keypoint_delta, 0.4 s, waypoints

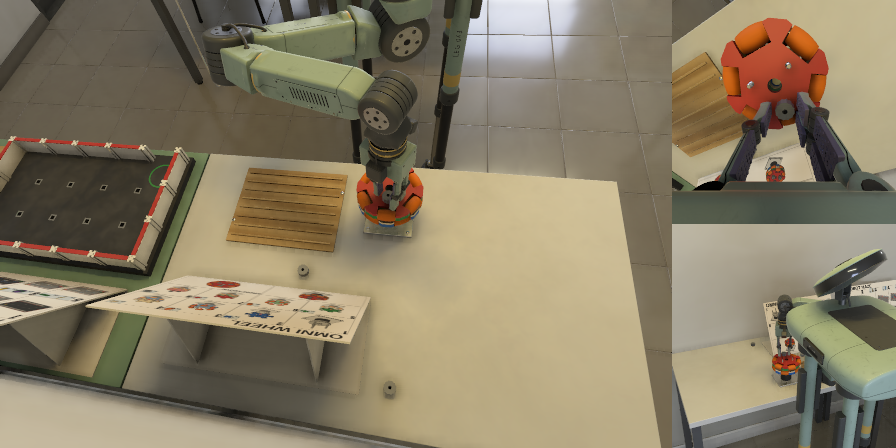R 23 699 443, 0 100 0, 82 0 -58, 32. Base. Camera 838, -10 88 47, 99 12 0

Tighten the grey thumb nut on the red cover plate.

R500500499493500453507500547 B500500500
